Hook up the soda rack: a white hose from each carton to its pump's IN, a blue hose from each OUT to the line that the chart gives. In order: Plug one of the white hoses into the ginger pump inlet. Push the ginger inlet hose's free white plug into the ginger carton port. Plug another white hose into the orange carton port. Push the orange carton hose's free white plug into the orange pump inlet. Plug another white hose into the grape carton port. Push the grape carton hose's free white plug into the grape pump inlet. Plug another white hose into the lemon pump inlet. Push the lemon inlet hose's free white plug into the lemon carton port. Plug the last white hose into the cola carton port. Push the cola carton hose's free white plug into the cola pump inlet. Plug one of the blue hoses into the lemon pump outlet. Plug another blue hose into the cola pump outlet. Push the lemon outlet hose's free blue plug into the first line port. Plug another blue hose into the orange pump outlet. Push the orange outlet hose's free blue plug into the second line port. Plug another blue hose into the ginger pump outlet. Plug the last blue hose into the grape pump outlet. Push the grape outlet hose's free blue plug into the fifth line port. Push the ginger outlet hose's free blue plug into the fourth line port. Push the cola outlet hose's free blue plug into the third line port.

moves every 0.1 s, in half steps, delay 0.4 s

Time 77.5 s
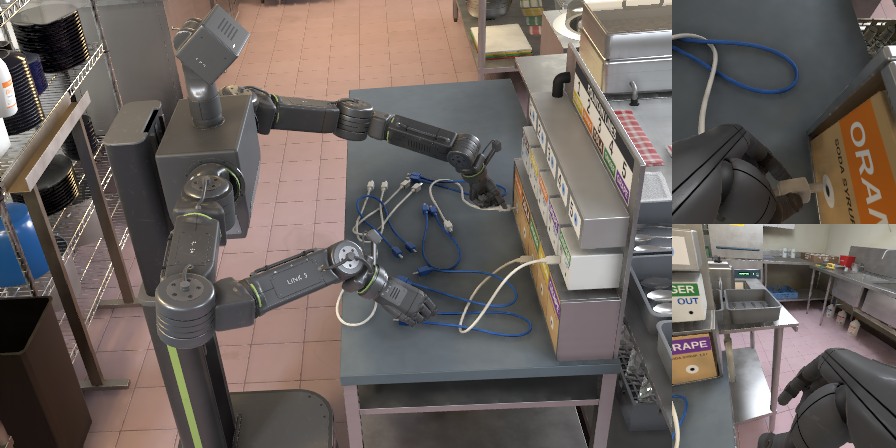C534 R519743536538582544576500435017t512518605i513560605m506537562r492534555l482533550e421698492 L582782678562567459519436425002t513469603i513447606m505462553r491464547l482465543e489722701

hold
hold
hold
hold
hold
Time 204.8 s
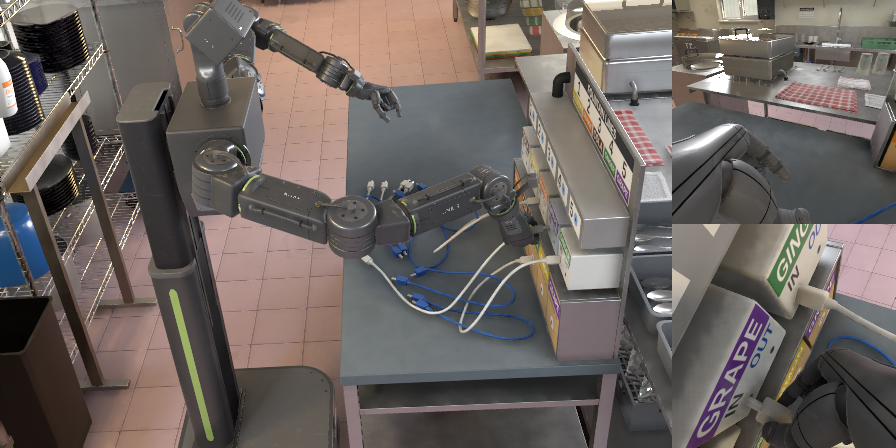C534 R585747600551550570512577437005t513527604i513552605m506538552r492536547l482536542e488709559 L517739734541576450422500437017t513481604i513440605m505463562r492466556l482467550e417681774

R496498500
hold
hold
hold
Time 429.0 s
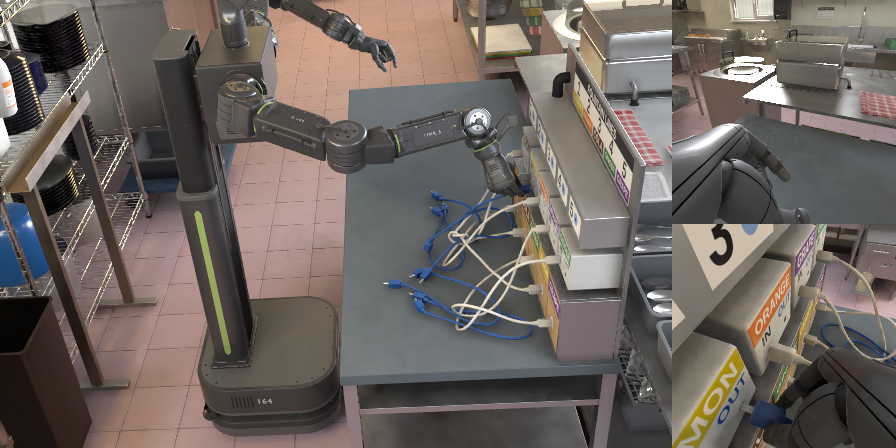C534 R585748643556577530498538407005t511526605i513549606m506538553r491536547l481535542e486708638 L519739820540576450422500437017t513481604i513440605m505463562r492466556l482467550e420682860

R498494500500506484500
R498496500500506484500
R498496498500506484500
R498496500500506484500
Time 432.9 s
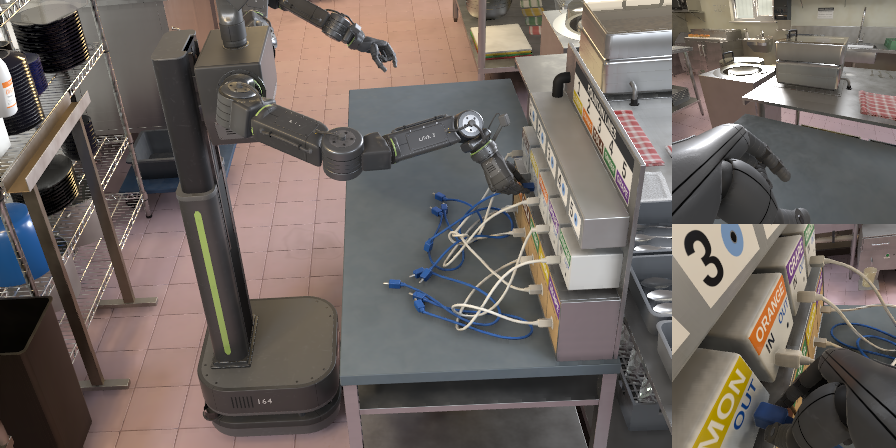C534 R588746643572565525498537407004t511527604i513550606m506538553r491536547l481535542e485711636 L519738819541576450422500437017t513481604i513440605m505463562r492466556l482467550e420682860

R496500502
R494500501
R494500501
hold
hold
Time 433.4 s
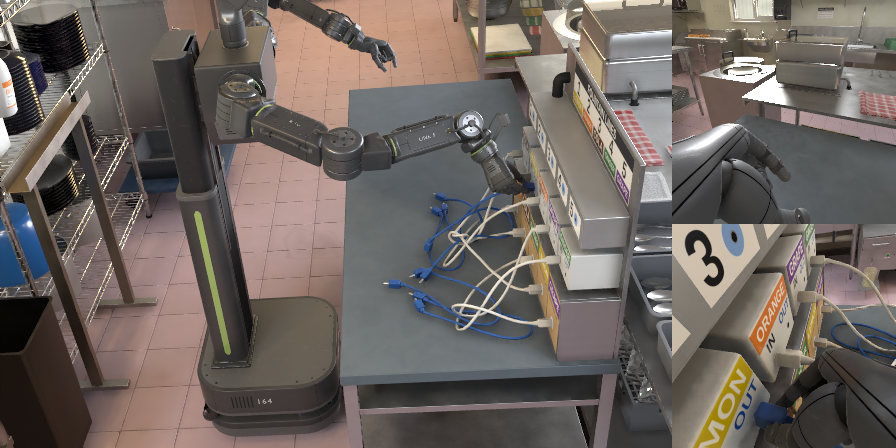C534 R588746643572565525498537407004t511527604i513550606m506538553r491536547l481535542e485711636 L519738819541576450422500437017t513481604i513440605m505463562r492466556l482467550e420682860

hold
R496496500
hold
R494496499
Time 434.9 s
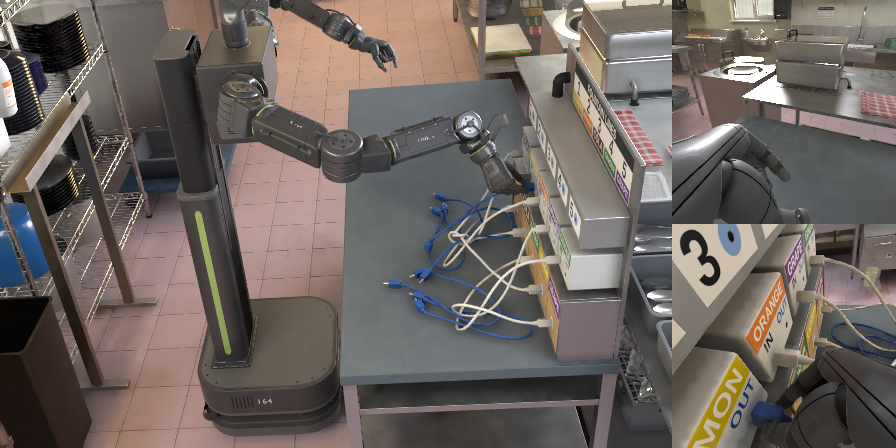C534 R588746643572565525499537407005t513527605i513550606m506538553r491536547l481535542e483711634 L519739819540576450422500437017t513481604i513440605m505463562r492466556l482467550e419681860

Rt500499500
Rt500499500i500501500
Rt500499500i500502500
Rt500496499i500504499
Rt500493499i500507499m500501503r500500501l500500501
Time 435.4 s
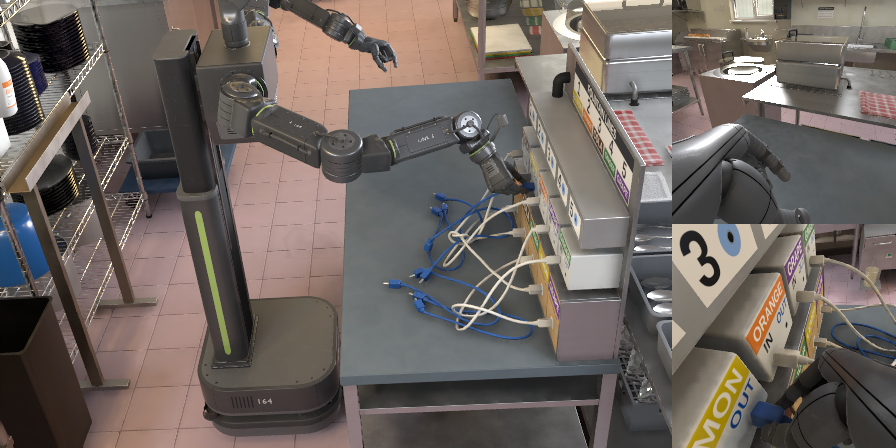C534 R587746643572565525499537407007t514525605i513552607m506538553r491536547l481535542e483712634 L519739820540576450422500437017t513481604i513440605m505463562r492466556l482467550e420681860

Rt499496500i499505499m500499506r500498505l501498504
Rt499500500m500499504r500497505l501498506
Ri500499500m500498504r500499505l500499503
Ri500499500m500499503r500500504l500500501
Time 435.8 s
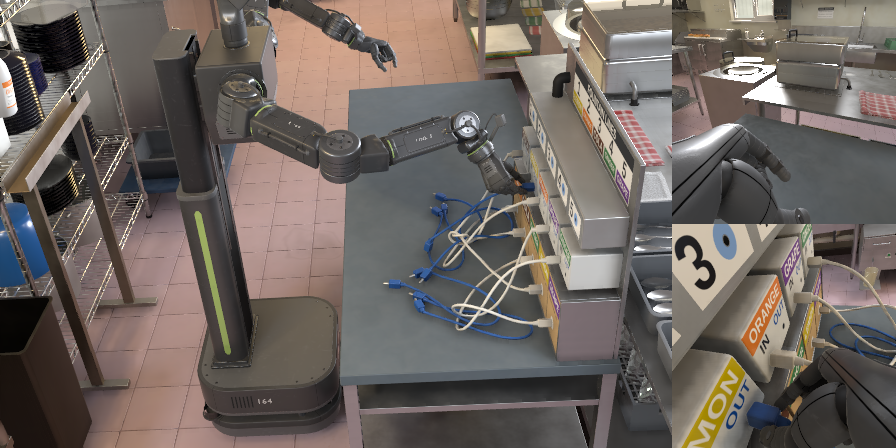C534 R587746643572564525499537407010t513523605i513554606m506538553r491536547l481535542e483712633 L519739820540576450422500437017t513481604i513440605m505463562r492466556l482467550e420682860

R496498498m500499503l500500501
R483492496
R467484496m500500502r500500501
R436480500502496500500l500500501
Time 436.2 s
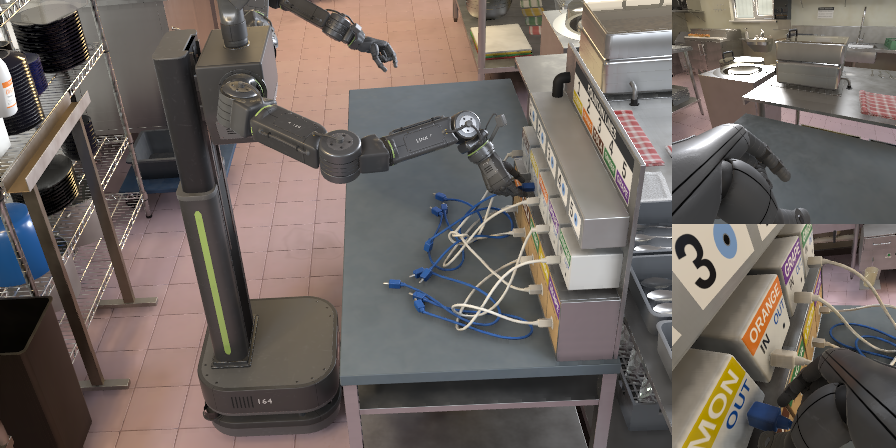C534 R587746643572565525499537407015t513520604i512558605m506537558r491534552l482533547e483712633 L519739820540576450422500437017t513481604i513440605m505463562r492466556l482467550e420682860

R404482509502492500500m500501501r500500501
R384486520504484502500
R375490531506478503500l501500501e415490425
R383498536506474503500
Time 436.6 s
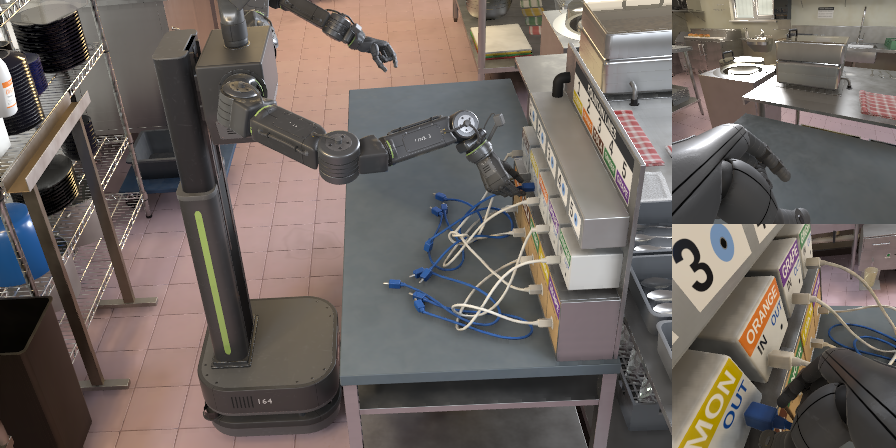C534 R584745643572564525499537407013t513521604i513558606m506536562r491534555l482533548e480711630 L519739820540576449422500437017t513481604i513440605m505463562r492466556l482467550e420682860

R396506538504470502500
R418516540500466500500
R437524544496462498500
R453530544494458497500
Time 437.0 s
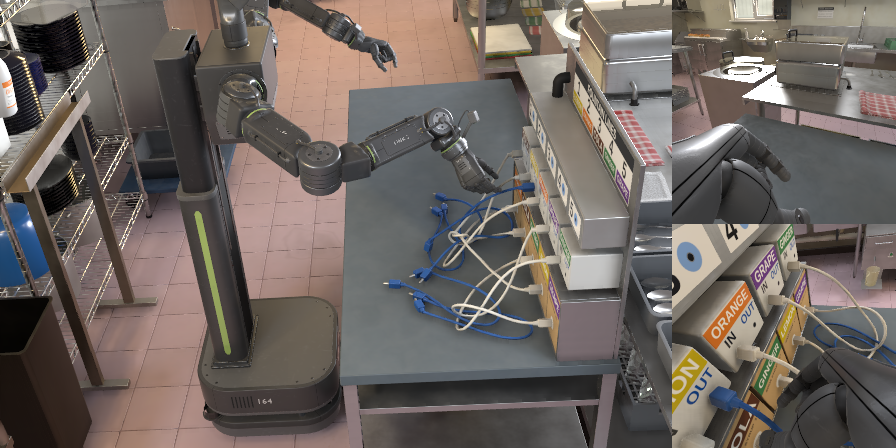C534 R569743646571564531505539408014t512521604i513558606m506536562r491534555l482533549e470711621 L519739819540576449422500437017t513481604i513440605m505463562r492466556l482467550e420682860

R465534544492456497500
R471534544489456495500
R473536545489456495500
R473536547489456493500
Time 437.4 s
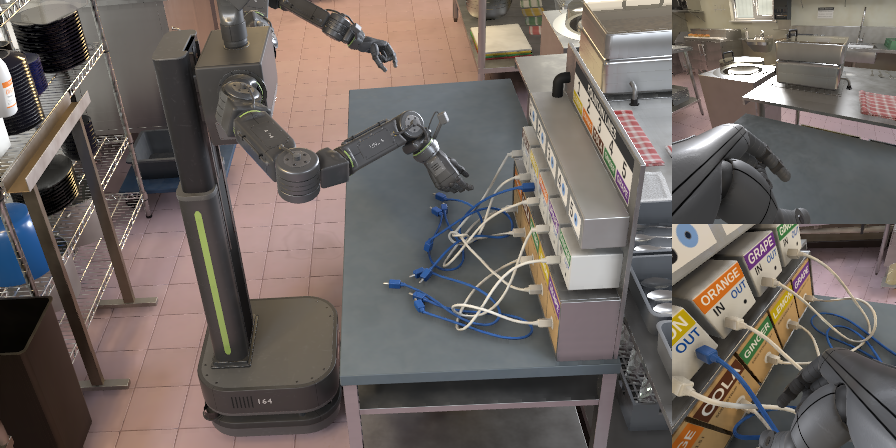C534 R555744652565564542520539410014t512521604i513558606m506536562r491534556l482533550e459710613 L519739820540576449422500437017t513481604i513440605m505463562r492466556l482467550e420682860

R474538549489456493500
R474536549489456493500
R473536547489458493500e494504499
R475534545491458493500
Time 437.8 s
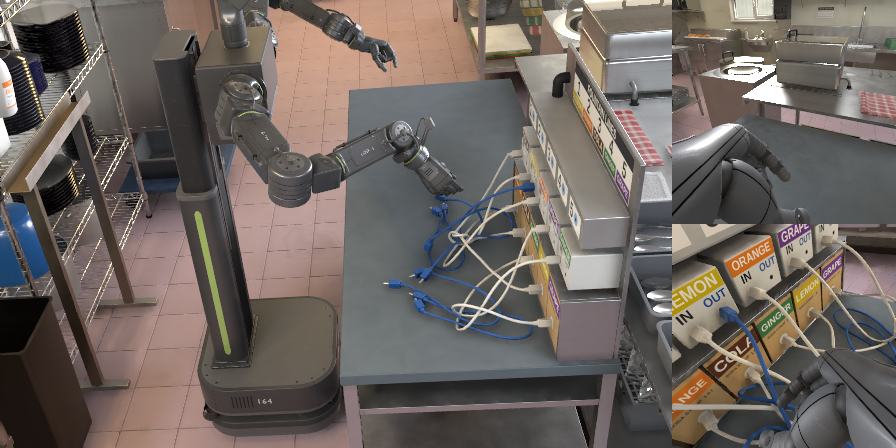C534 R550750660555565553542534416014t512521604i513558606m506536562r491534556l482533550e455711611 L519739820540576450422500437017t513481604i513440605m505463562r492466556l482467550e420682860

R479534543491458493500
R483538542491456491500
R487542542491456489500
R493548541493458489500
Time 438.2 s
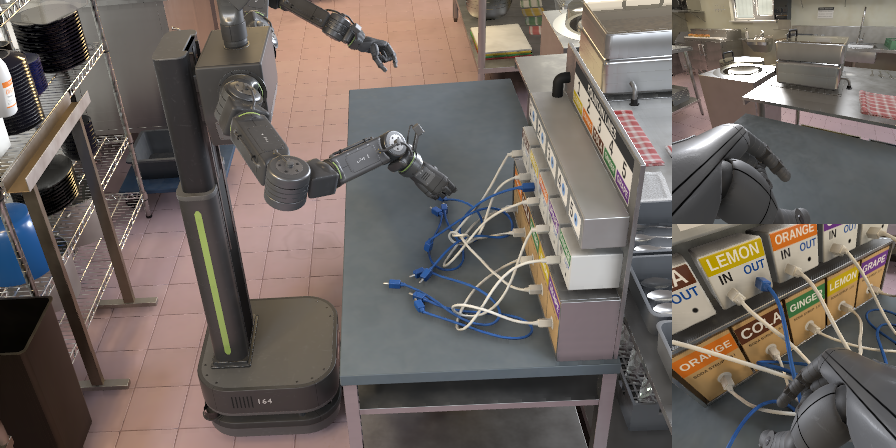C534 R545756668543567560562527426014t512521604i513558606m506536562r491534556l482533550e454713611 L519739820540576450422500437017t513481604i513440605m505463562r492466556l482467550e420682860

R499552540494458487500
R505554542494458487500
R509552541494458485500
R511550541494458485500
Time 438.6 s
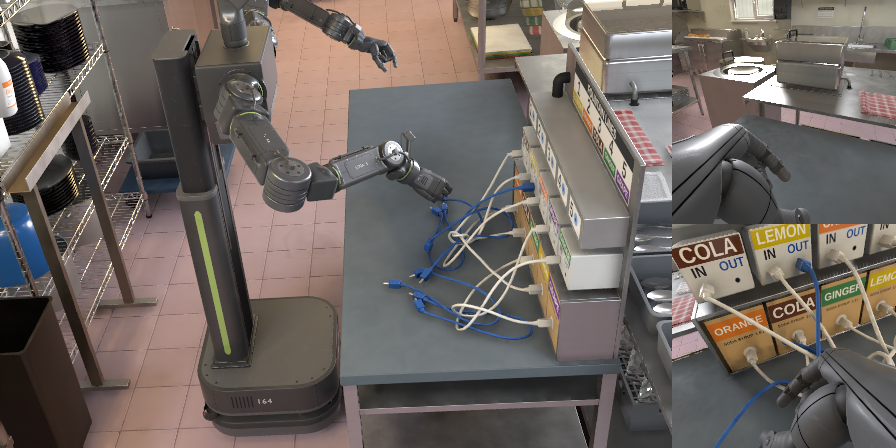C534 R542762675532569566579520441014t512521604i513558606m506536562r491534556l482533550e454714611 L519739820540576450422500437017t513481604i513440605m505463562r492466556l482467550e420682860

R511550539494458485500
R510548537494462485500
R510544533496464486500
R509538525497472488500
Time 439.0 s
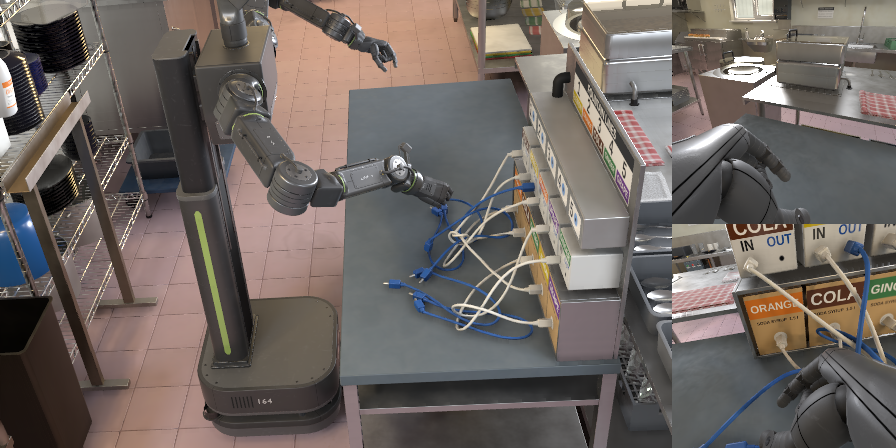C534 R543771682520569569591512461014t512521604i513558606m506536562r491534556l482533550e457718614 L519739820540576450422500437017t513481604i513440605m505463562r492466556l482467550e420682860

R506528517497478492500
R503518510497486494500
hold
hold
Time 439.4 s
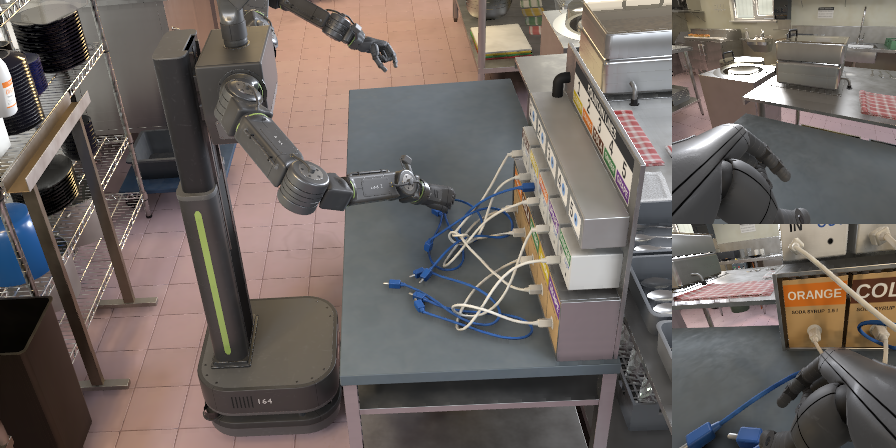C534 R544780689509570571599503484014t512521604i513558606m506536562r491534556l482533550e464720619 L519739820540576450422500437017t513481604i513440605m505463562r492466556l482467550e420682860

hold
hold
R499502506
R499506512
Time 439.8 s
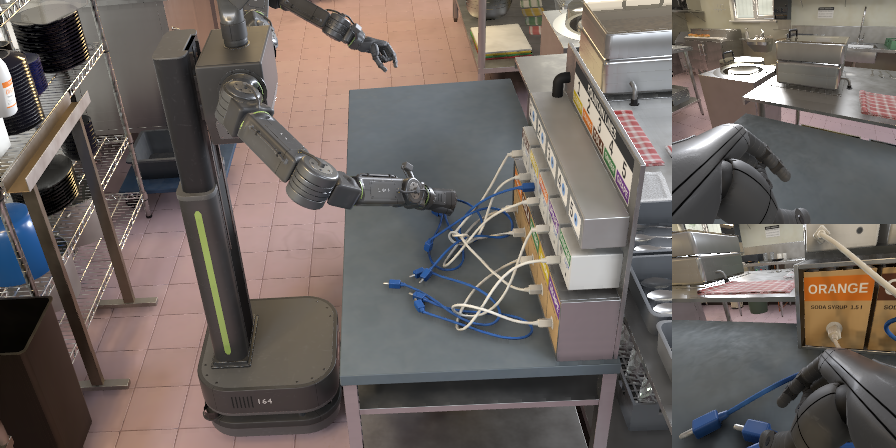C534 R545783690506570571600500492014t512521604i513558606m506536562r491534556l482533550e467719620 L519739820540576450422500437017t513481604i513440605m505463562r492466556l482467550e420682860

R501510522
R502512530500498500500
R506514536
R506518536
R506520532
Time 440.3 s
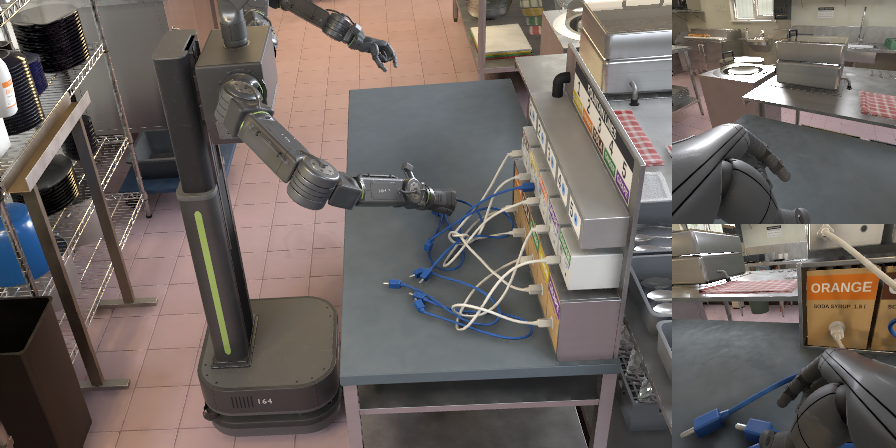C534 R545784691506571571600500492014t512521604i513558606m506536562r491534556l482533550e467720621 L519739820540576450422500437017t513481604i513440605m505463562r492466556l482467550e420682860

R503522526
R502524520500498500500
R500524514
R499522508
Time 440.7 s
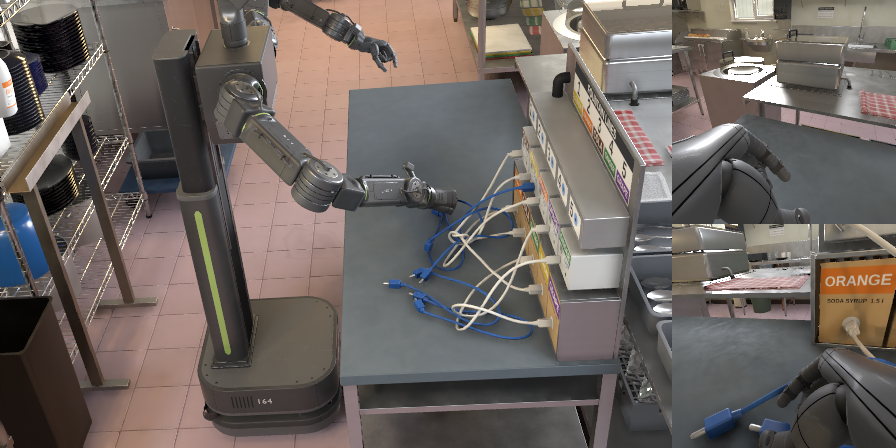C534 R546786697505571571600500493014t512521604i513558606m506536562r491534556l482533550e469723624 L519739820540576450422500437017t513481604i513440605m505463562r492466556l482467550e420682860

R498520504t500497500i500503500
R498514498t499496500i500504500
R495508493i500502500
R495504489t498493500i500504500
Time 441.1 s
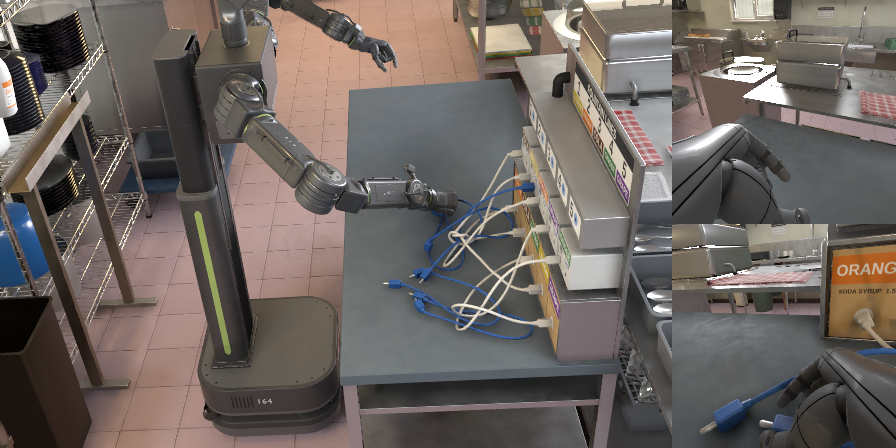C534 R547790700504571571600500494014t513521604i513558606m506536562r491534556l482533550e470727627 L519739820540576450422500437017t513481604i513440605m505463562r492466556l482467550e420682860

R494500487
R496500484m499500500
R496500484t500501500i500499500
R496500484t500503500l500499501
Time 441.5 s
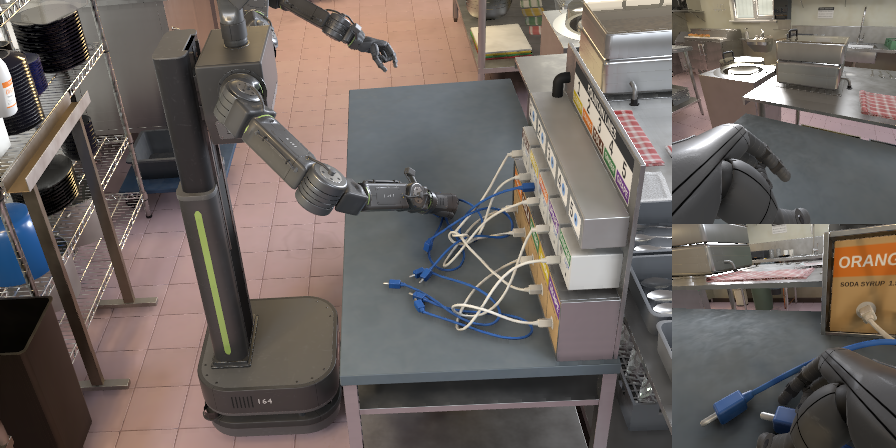C534 R547792700504571571600500494020t513516604i513561606m506537562r491534556l482533550e470728628 L519739820540576450422500437017t513481604i513440605m505463562r492466556l482467550e420682860

R497500488t500504500
hold
Rt499503500
hold
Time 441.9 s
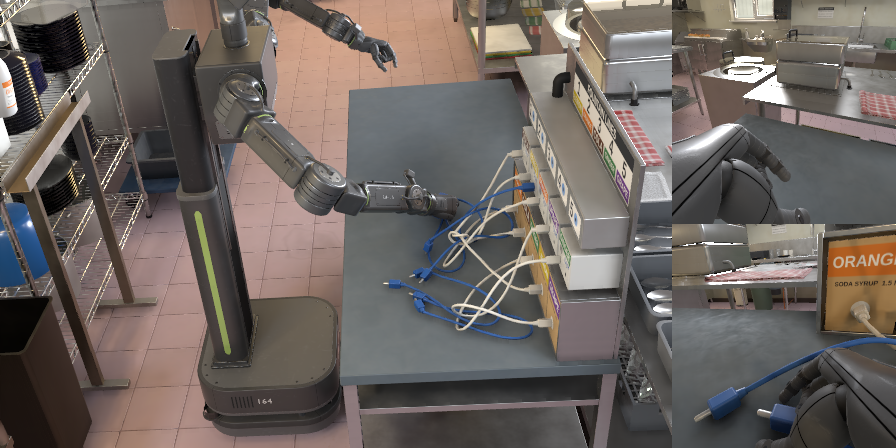C534 R546792698504571571600500494024t513513604i513563606m505537562r491534556l482533550e470728627 L519739820540576450422500437017t513481604i513440605m505463562r492466556l482467550e420682860

hold
Rr501499500
Rl500500499
R500498500496498498500t498499500i500501500
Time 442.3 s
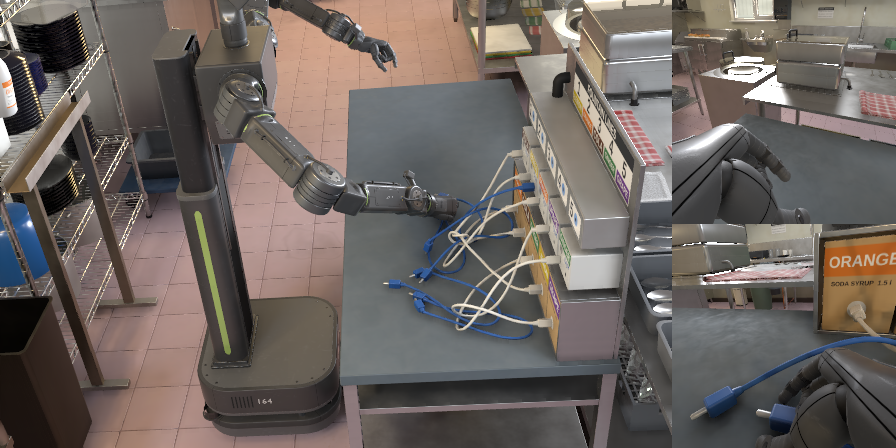C534 R546792697504571571600500494021t514516605i513563606m505536562r491534556l482532551e470727626 L519739820540576450422500437017t513481604i513440605m505463562r492466556l482467550e420682860

R500498502486494500500e519480504
R498496504474494501500t498495500i500505500l500501500
R496496504466496502500t498493500i500505500r499501500
R494496503468498500500
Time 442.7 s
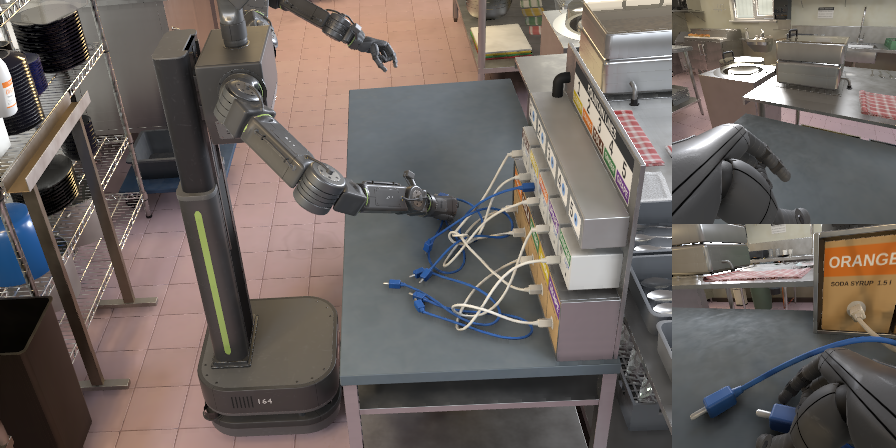C534 R546792697504571570600500494020t513516605i513563606m505536562r492533555l482532550e470727626 L519739820540576449422500437017t513481604i513440605m505463562r492466556l482467550e420682860

R494496499474498501500t498491500i500505500
R495496495484498500500t498491500l500499500
R497498488t499492499
R498500486498500500500t500498499i500499500
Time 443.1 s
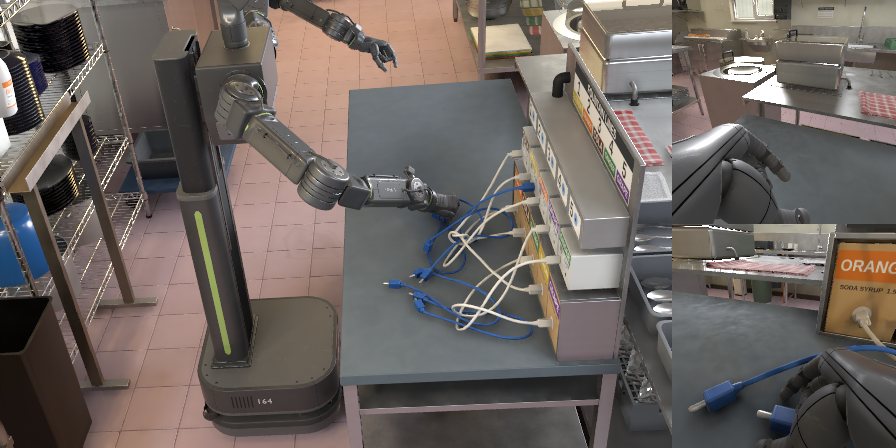C534 R546792697502581559600500497028t513512605i513568606m505537562r492534555l482533550e472724627 L519739820540576450422500437017t513481604i513440605m505463562r492466556l482467550e420682860

R498500482504500500500t501503500
R500500484512500499500t501505501i500496500
R501500488522500499500t501506501i500496500
R501502492530500498500t501510500i500491500
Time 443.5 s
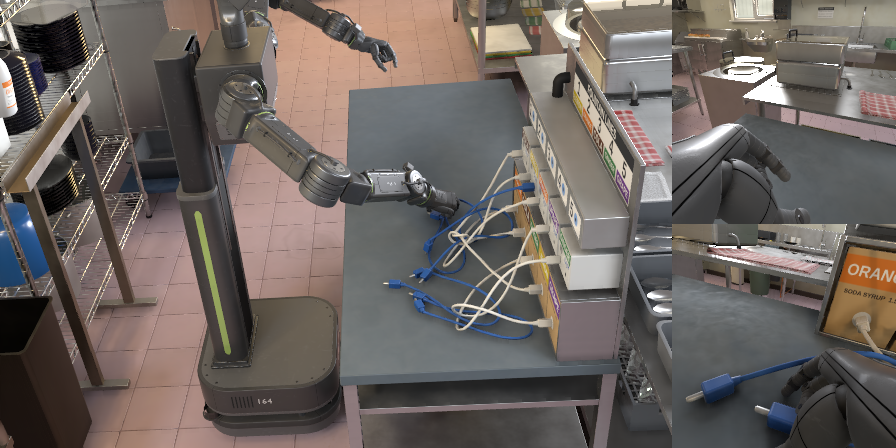C534 R546792696502585553600500497038t511503604i513571606m505537562r491534555l482533550e473723627 L519739820540576450422500437017t513481604i513440605m505463562r492466556l482467550e420682860

R501502492534500498500t500509500i500495500
R499500494528500499500t500509500i500494500
Rt500501499i500495499
Rt500510498i501485497m501500499r500500498l500501499
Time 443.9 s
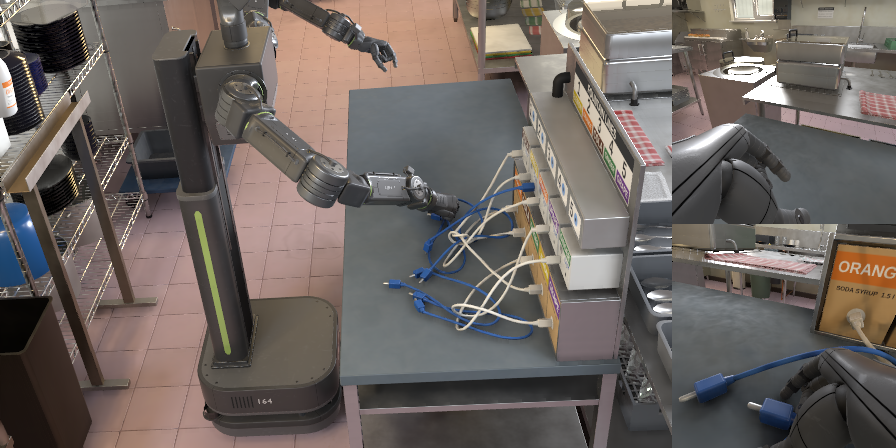C534 R546792694502581559600500497031t513508605i513567606m505537562r491534555l482532550e472722626 L519739820540576450422500437017t513481604i513440605m505463562r492466556l482467550e420682860

R498500498504500500500t501520494i503476492m501500497l501500498
R498500498t502526492i504474490r500500497l501500498
Rt499497501i499510502m500500502r500500502l500500501
Rt498495502i499513503m500500502r500500502l500500502
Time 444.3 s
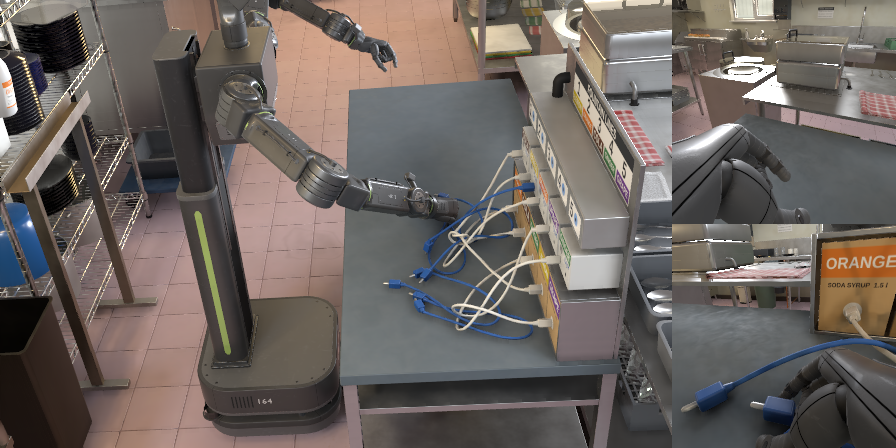C534 R546792694502572569600500498019t513516604i513560605m505536562r491534555l482532550e472722626 L519739820540576450422500437017t513481604i513440605m505463562r492466556l482467550e420682860

Ri499514503r500500503
Rt498496501i500505501m500500501r500500502l500500502
R498500500i500499500r500500502
Rt498498500i500497499
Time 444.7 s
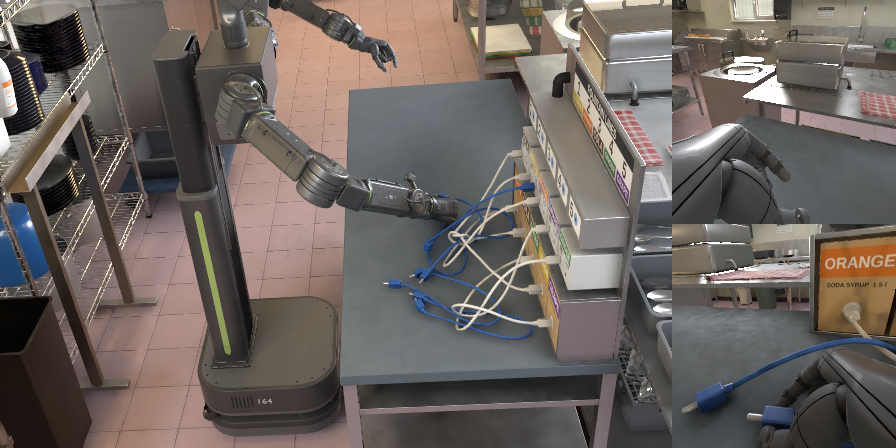C534 R546792694502571570600499497009t514522604i513552604m506536561r492534554l482533549e472722626 L519739820540576450422500437017t513481604i513440605m505463562r492466556l482467550e420682860

Rt498499500
Rt498500500l501500500
hold
R498502500496498500500
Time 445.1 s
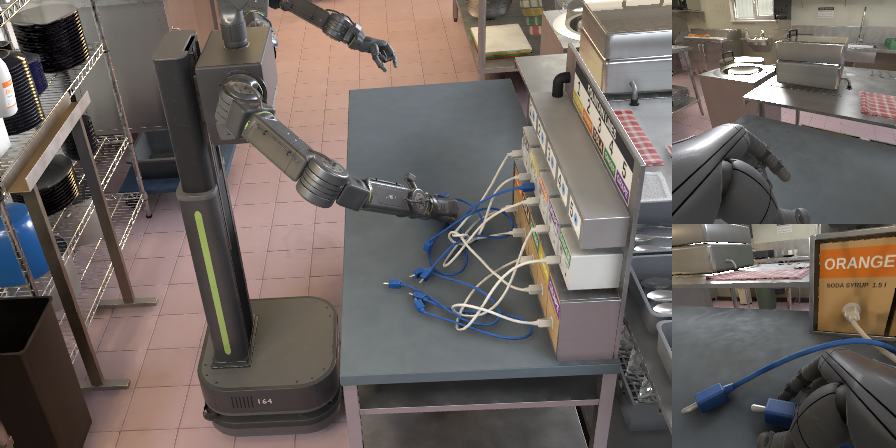C534 R546792694502571570600499497017t513518605i513561606m506536562r492534556l482533551e472722625 L519739820540576450422500437017t513481604i513440605m505463562r492466556l482467550e420682860

R500502504486492500500r500499500l500500499
R504502502478486501500t498501499r500500499
R506502497478488501500r500500499
R507502491486492500500
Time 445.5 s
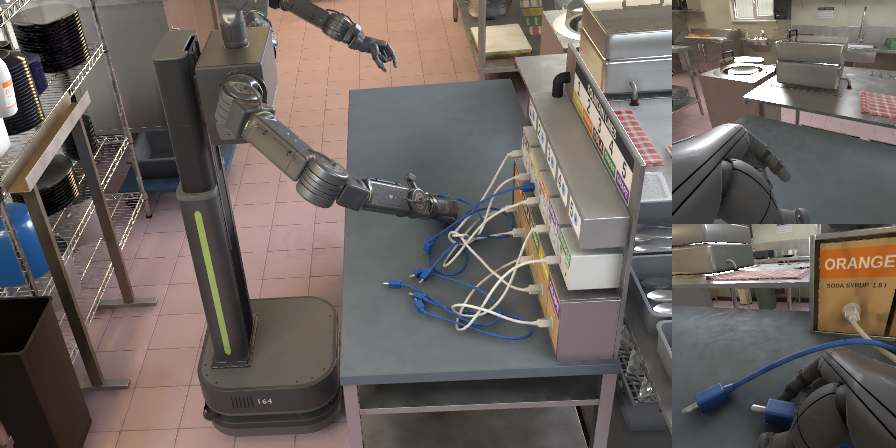C534 R546792694502571570600499497017t513518605i513559605m506536562r492534556l483533551e472722625 L519739820540576450422500437017t513481604i513440605m505463562r492466556l482467550e420682860

R505502487500496500500
R503502488512498501500t498503500i500498500
R503502490518500500500t500510498i501491498m500500498r500500498l500500499
R501502494518500500500t500517496i502484496m500500497l500500498
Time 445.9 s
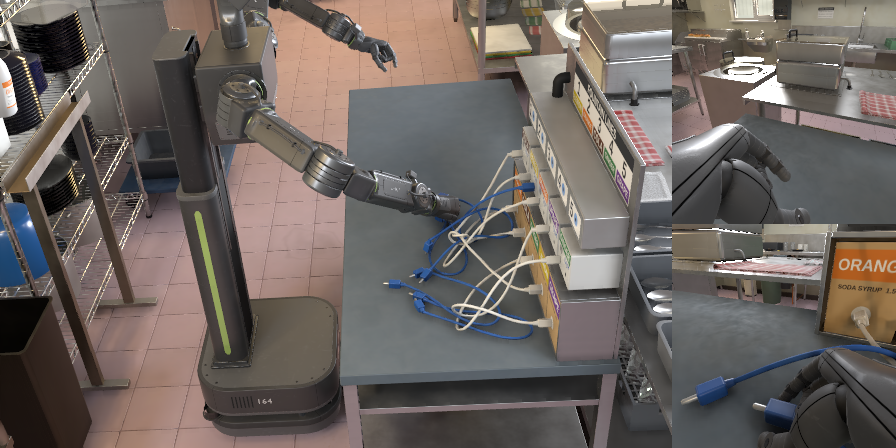C534 R547793694498578563600500503016t513519604i513559605m506536562r492534556l482533550e476717627 L519739820540576450422500437017t513481604i513440605m505463562r492466556l482467550e420682860

Rt499499501i500503501m500500499r500500499l500500499
R498500498t498494501i499508502m499500502r500500502l500500501
Rt497494501i499509502
Rt496496500i499503500r500500503
